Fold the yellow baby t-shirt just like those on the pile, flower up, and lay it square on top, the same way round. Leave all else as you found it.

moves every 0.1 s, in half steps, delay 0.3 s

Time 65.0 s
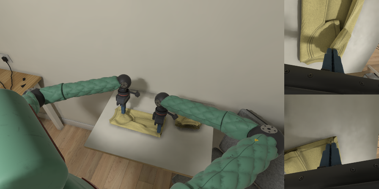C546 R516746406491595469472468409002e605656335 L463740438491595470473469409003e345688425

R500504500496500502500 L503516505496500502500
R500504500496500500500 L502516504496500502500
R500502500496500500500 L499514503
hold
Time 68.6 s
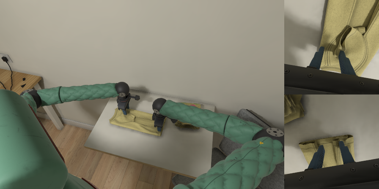C546 R519748415503600506471507405038e608654331 L466747448503600507472507404038e340688424

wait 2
R500500500 L502498504
R501504502 L504500507
R501504502 L504500507
R501502502 L503502505
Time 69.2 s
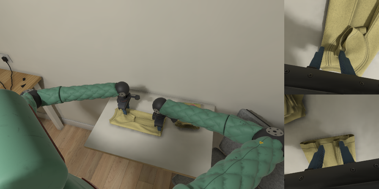C546 R519747415503600506471507405038e608654331 L466747448503600507472507404038e340688424

R501502502 L504500507
R502500504 L504498509
R502498504 L505496511
R502498504 L505496511
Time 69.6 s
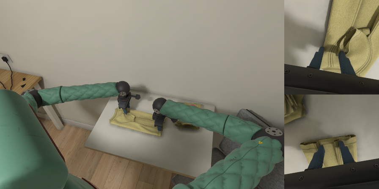C546 R519749416503600506471507405038e607655332 L467748450503600507472507404038e341688424

R500498504 L506496513
R500498504e494502510 L504496513
R500498504e494502510 L504498512
R500498504e494502510 L504498512
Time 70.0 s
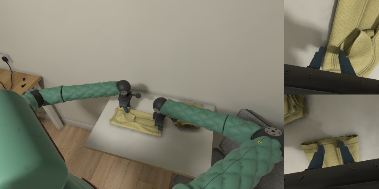C546 R520749417503600506471507405038e607655332 L468748452503600507472507404038e343688425

R502498504 L504498513
R502498504 L504496512
L503496505
hold
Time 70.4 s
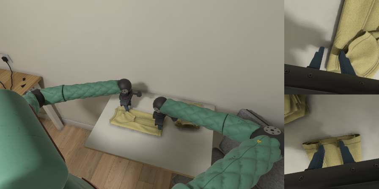C546 R520749419503600506471507405038e607654333 L469748455503600507472507404038e344688425

hold
R501484497 L501482497
R501468497 L499470498
R499462498 L498464496
